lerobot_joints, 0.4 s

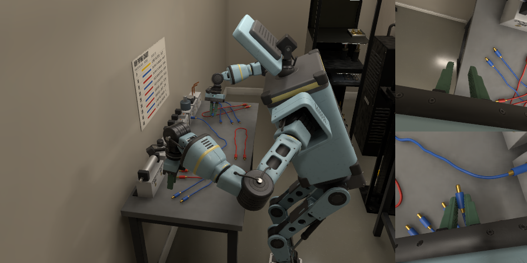R joints 100 71 -86 92 106 -69 -67, 497 -391 65, 6 39 -92, 99 -13 0, 13. L joints 78 69 -35 105 77 -103 28, 486 446 187, 17 0 -99, 2 -100 0, 28. Torso joints 416. Base. Camera 148 1340 916, 22 -85 -48, -97 -23 -4
{"right_j1.pos": 100.4, "right_j2.pos": 70.9, "right_j3.pos": -86.2, "right_j4.pos": 92.3, "right_j5.pos": 106.3, "right_j6.pos": -68.9, "right_j7.pos": -66.8, "right_grip.pos": 12, "left_j1.pos": 77.7, "left_j2.pos": 68.8, "left_j3.pos": -34.8, "left_j4.pos": 105.0, "left_j5.pos": 77.1, "left_j6.pos": -102.9, "left_j7.pos": 27.9, "left_grip.pos": 26, "t1.pos": 416.0, "forward.pos": 0.0, "left.pos": 0.0, "turn_left.pos": 0.0}

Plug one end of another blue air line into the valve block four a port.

{"right_j1.pos": 105.3, "right_j2.pos": 68.5, "right_j3.pos": -89.7, "right_j4.pos": 103.4, "right_j5.pos": 92.6, "right_j6.pos": -58.9, "right_j7.pos": -20.9, "right_grip.pos": 0, "left_j1.pos": 77.7, "left_j2.pos": 68.8, "left_j3.pos": -34.8, "left_j4.pos": 105.0, "left_j5.pos": 77.1, "left_j6.pos": -103.0, "left_j7.pos": 27.9, "left_grip.pos": 26, "t1.pos": 415.9, "forward.pos": 0.1, "left.pos": 0.0, "turn_left.pos": 0.0}
